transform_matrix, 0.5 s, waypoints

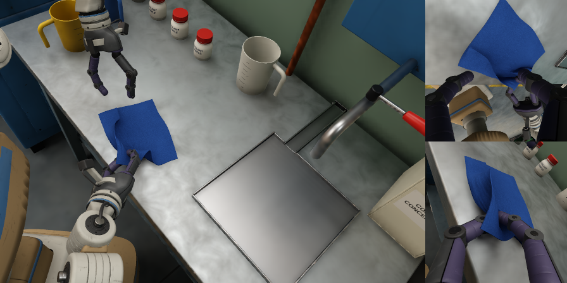R 260 265 826, 3 91 -41, 84 20 51, 0, tips 0 -5 145, 0 6 147. L 218 401 887, 24 -39 -89, 89 -29 37, 61, tips 0 39 146, 0 -39 146. Camera 402 -98 1490, 7 54 -84, 99 5 12
right matrix: -0.545 0.838 0.028 0.260 0.362 0.204 0.910 0.265 0.757 0.505 -0.415 0.826; gripper: 0.000; thumb: 0.000 -0.005 0.145; index: 0.000 0.006 0.147
left matrix: 0.398 0.885 0.241 0.218 0.874 -0.285 -0.394 0.401 -0.280 0.368 -0.887 0.887; gripper: 0.061; thumb: 0.000 0.039 0.146; index: 0.000 -0.039 0.146

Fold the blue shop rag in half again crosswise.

right matrix: -0.546 0.838 0.028 0.260 0.362 0.205 0.909 0.265 0.756 0.506 -0.415 0.826; thumb: 0.000 0.026 0.124; index: 0.000 -0.040 0.110
left matrix: 0.374 0.906 0.197 0.234 0.883 -0.283 -0.374 0.399 -0.283 0.313 -0.906 0.911
